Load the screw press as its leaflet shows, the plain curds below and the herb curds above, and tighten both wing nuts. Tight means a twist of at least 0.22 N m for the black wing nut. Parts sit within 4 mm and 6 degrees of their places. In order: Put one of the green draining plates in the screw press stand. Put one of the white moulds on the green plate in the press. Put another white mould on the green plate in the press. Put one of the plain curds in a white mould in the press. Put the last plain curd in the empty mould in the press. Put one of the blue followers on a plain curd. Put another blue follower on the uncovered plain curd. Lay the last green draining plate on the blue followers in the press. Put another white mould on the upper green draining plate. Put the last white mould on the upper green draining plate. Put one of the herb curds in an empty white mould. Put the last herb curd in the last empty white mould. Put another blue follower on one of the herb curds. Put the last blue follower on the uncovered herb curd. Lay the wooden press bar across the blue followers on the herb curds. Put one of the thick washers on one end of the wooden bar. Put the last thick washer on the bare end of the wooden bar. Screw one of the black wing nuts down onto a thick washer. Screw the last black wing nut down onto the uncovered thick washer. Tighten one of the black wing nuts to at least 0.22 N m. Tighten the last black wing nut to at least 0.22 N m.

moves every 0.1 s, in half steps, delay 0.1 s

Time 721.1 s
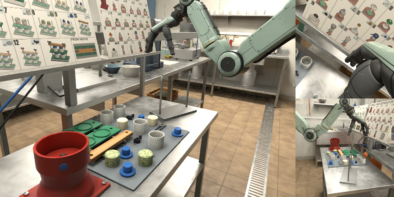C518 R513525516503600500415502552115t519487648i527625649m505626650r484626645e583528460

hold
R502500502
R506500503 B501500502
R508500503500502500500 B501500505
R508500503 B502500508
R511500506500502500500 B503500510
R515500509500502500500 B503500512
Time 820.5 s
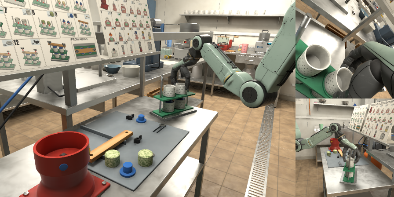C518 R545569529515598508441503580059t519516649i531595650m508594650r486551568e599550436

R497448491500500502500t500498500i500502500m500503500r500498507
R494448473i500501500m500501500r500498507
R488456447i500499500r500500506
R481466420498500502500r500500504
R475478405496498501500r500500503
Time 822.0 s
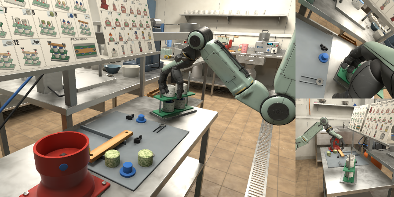C518 R522565464509600504440502580065t519514648i531599650m508598650r486548580e606555411

R461522406497498504500
R461522406495498503500
R461524406495498503500
R463524407495498503500
R465528407495500503500
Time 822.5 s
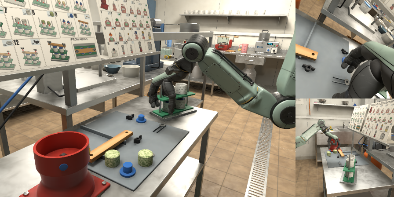C518 R512571440506600503438502579065t519514648i531599650m508598650r486548580e606556408

R465532407495500503500
R462536409495498503500
R464540411495498503500
R467546416
R475548431497498504500
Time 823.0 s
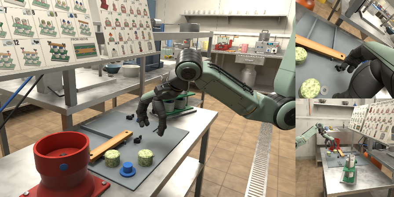C518 R502581414504600501438502579065t519514648i531599650m508598650r486548580e602555404

R483544457
R491532478
R497514493
R500504500498500500500
hold
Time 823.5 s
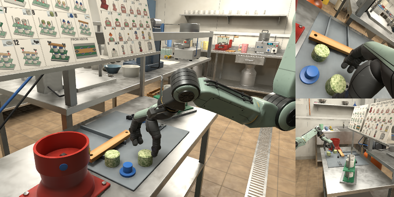C518 R499590405503600500438502578065t519514648i531599650m508598650r486548580e601555403

hold
R500510500
R500524500t500502500i500498500m500498500
R500528500t500506500i500495500m500494500
R502526500t500509500i500492500m500491500
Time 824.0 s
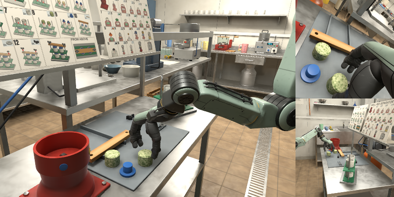C518 R499593405503600500438502578063t519514649i531597650m508597650r486548580e602555403

R502514500t500511500i500490500m500490500
R500504500t500510500i500489500
Rt500508500i500495500m500494500
Rt500499500i499500500m500498499
Rt501503499i499499499m500497498r500500498
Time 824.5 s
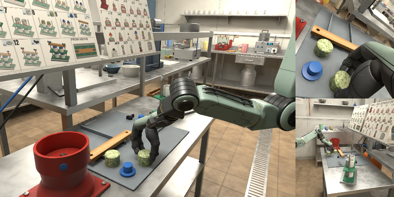C518 R499596405503600499438502578043t519524649i531587650m508587651r486548580e603555404

Rt501506498i499497499m500496498r500500496
Rm500497499
Rt500508499i500496500m500496500r500500496
R502496502r500500497
R503476507r500500497
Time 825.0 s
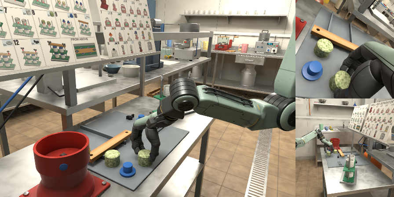C518 R499596405503600499438502578043t520524648i531587650m508587650r486548575e603555404

R505456517t500507499r500501497
R514446541
R524442563r500501497
R528444576500502500500
R529450582r500501497
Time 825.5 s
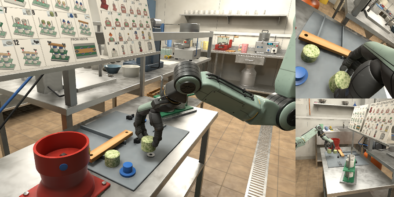C518 R504582418502600499438502578043t519524648i531587650m508587650r486550570e605555406

R529454586
R528458588
R528460588r500501499
R528462588502502500500
R528462588
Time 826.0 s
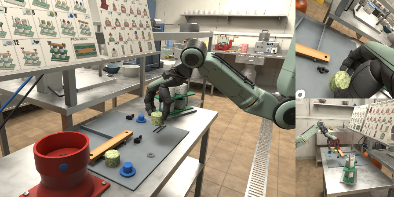C518 R512570443502600499438502579043t519524648i531587650m508587650r486551567e607556408

R528462588502502498500
R530462588
R532464588500502500500
R534462587
R536460587502502498500
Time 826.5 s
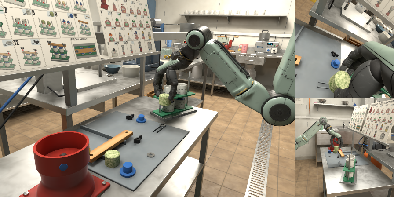C518 R520561465502600498439503579043t519524648i531587650m508587650r486551567e602555414

R534460587
R534462587502502500500
R534464589
R530468590
R519478592500502498500
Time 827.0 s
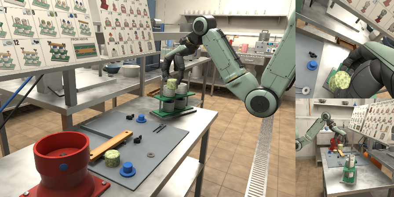C518 R529550490502600499440502580043t519524648i531587650m508587650r486551567e596552427

R510490597
R497510593502502500500
R485528581
R482536558
R486534534
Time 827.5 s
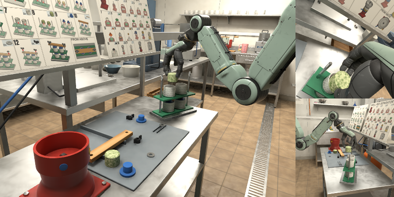C518 R530552514503600498441503580043t519524648i531587650m508587650r486551567e592548439

R492520513
R498506500
hold
hold
hold
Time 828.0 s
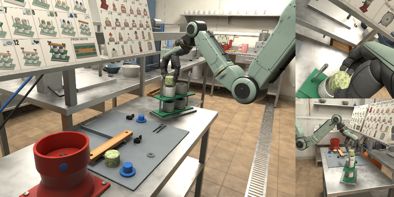C518 R528556517502600499441502581043t519524648i531587650m508587650r486551567e592548439

hold
R498508498
R498516498500500498500
R500522498
R500526500
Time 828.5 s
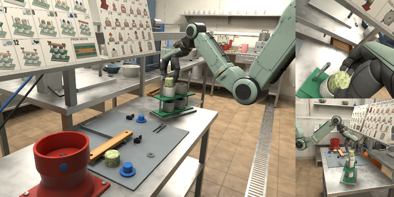C518 R528560517503600499441503581043t519524648i531587650m508587650r486551567e593548437

R500526500
R500524498
R500514498
hold
hold
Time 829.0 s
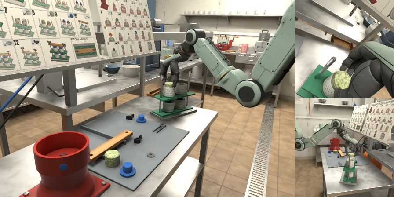C518 R528564517503600499441502581043t519524648i531587650m508586650r486551567e594550435

R502502502t501505499i500497499m500497499
R502502502500498500500t500502500i500499500m500499500
Rt500499500i500501500m500501500
hold
Ri500501500m500501500
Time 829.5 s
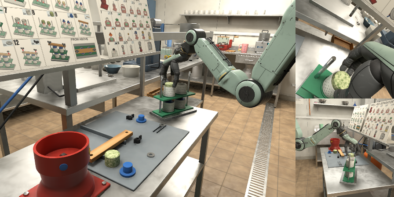C518 R528564517503600500440502580045t519522648i531588650m508587650r486551567e595550435

R498496500
R494476497500496500500t500498500i500503500m500503500r500500501
R489452492500490500500t500495500i500507500m500508500r500499503
R480436476498480500500t500491500i500509500m500510500r500499506
R468432460498472500500t500492500i500508500m500508500r500499506
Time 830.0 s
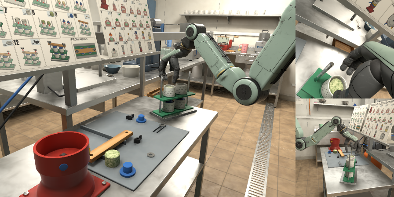C518 R525553513503600500432502573060t519516648i531596650m508596650r486550572e591548439

R458444447500466500500t500496500r500499507
R452462433500464500500r500499506
R454486424498466500500r500499505
R457504418498466500500
R459518416498466500500
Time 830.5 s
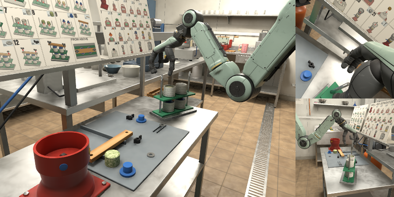C518 R513547496503600501413502549065t519514648i531599650m508598650r486549579e586546438

R459526416498466502500
R461532419498464502500
R463534419498464500500
R465534419498466500500
R465534419498466502500
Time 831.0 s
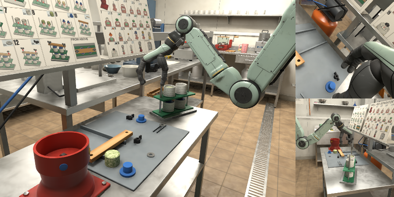C518 R501556470503600502401503515065t519514648i531599650m508598650r486549580e587549430

R465534419498466502500
R465532417500466502500
R465532417500464502500
R465530417498466500500
R465528419498466500500
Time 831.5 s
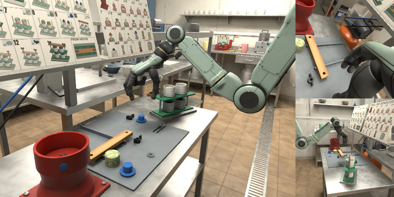C518 R492564449502600502401503484065t519514648i531599650m508598650r486549580e586550423

R465526419498466502500
R463528419498466502500
R463530419500466502500
R465532419500466502500
R464532421498466500500
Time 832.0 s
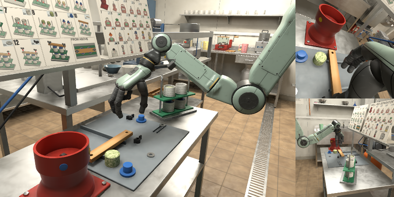C518 R481573424501600503414503450065t519514648i531599650m508598650r486549580e581549419

R464536423498466500500
R466542423498466502500
R467548428498466502500
R472550437500468502500
R479548456500482502500
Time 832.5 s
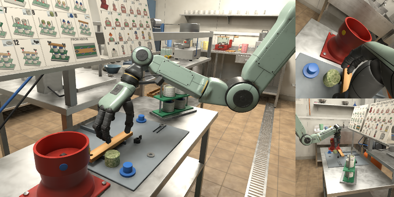C518 R472585404501600503433503426065t519514648i531599650m508598650r486549580e572546415

R488540474498494502500
R496522489
hold
hold
hold
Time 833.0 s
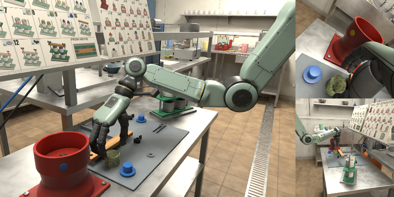C518 R471589402500600502434502425065t519514648i531599650m508598650r486549580e571545415

R500514502
R500526502t500502500i500498500m500498500
R500528500t500506500i500495500m500495500
R500524500t500509500i500492500m500492500
R500516500t500511500i500490500m500490500
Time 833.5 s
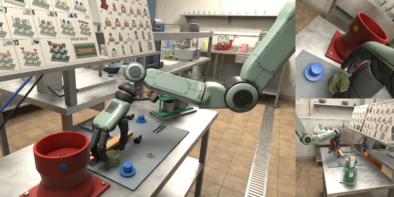C518 R471596402500600502434502425052t519521648i531592650m508592650r486549580e572546414

Rt500510500i500489500m500489500
Rt501500500i500498500m500499500
Rt500502499i499500499m500500499r500500498
Rt501505499i499500499m500499499r500500496
Rm500498499
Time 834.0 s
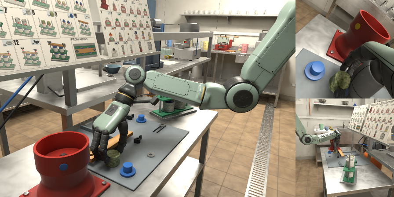C518 R471596402500600502434502425044t520524648i531588650m508588650r486549578e572546414

Rt500506499i500496499m500496499r500500497
Rr500500497
R502496500r500500497
R505478507i500497500r500501497
R509460518500504500500r500501497
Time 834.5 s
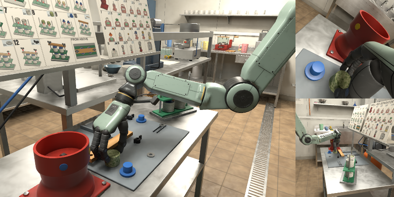C518 R471594403500600502434502425043t520525648i531587649m508588649r486549573e573546415

R524450538500512500500r500501497
R539450559500518498500
R545454572500520498500t500506500i499496500r500501497
R546458580500520500500
R547464583500520498500
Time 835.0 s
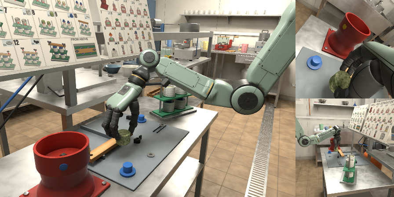C518 R481581420499600502423501437043t520524649i531587650m508587649r486551568e581549418

R549468583500522498500t500508498m500496499r500501499
R549468585500522498500
R551468585500520498500
R549470585500522498500
R549474587500522498500
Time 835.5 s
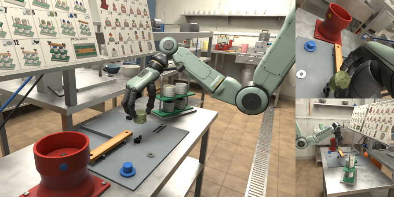C518 R495572443500600502411501454043t519525648i531587650m508587649r486552567e588551423

R551476587500520498500
R551476585500522498500
R553474584502522498500
R553472584502522498500
R553468582500522498500
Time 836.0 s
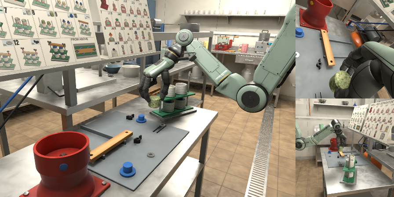C518 R510565467501600502404501474043t519525648i531587650m508587649r486552567e593551429

R554462578500520498500
R554460576500520498500
R554460576500522498500
R556464578500522498500
R555468582500522498500
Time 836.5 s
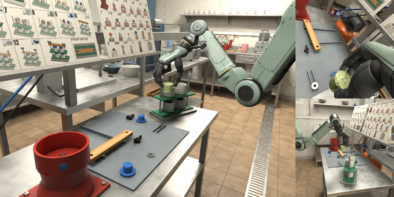C518 R525554488501600501400501494043t519525648i531587650m508587649r486552567e595549439

R551478585500522498500
R548486589502522498500
R546494593502522498500
R541500594500522498500t499507499i500496499
R538508591500520498500
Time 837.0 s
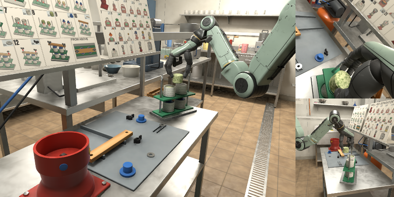C518 R539551513502600500401502515043t519525648i531587650m508587649r486552567e597544450

R535516585502518500500
R526520565502512500500
R518522541
R509514520
hold
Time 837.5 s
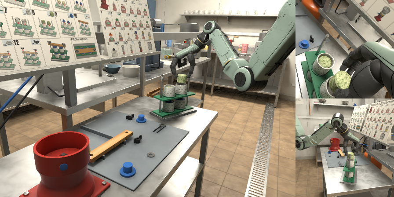C518 R545556529502600500403502524043t518525648i531586650m508587649r486552567e600542456

hold
hold
R498504500t501507499
R498510500498500500500
R498518500
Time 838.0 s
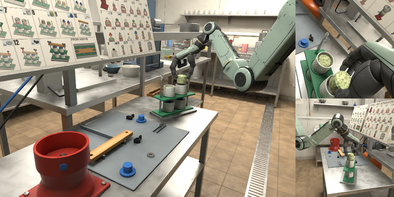C518 R545558529502600500403502524043t519525648i531586650m508587649r486552567e600542456

R500526500
R500528500
R500524500
R500514500
hold
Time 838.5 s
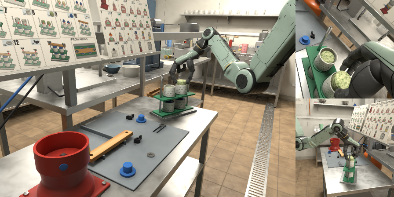C518 R545564529502600500403502524043t519525648i531586650m508587649r486552567e601543453

hold
R500500498t501506500i500497500m500497500
Rt500502500i500499500m500499500
R500500500500498500500t500499500i500501500m500501500
hold
Rt500499500i500501500m500501500
R500496498t500501500i500499500m500499500
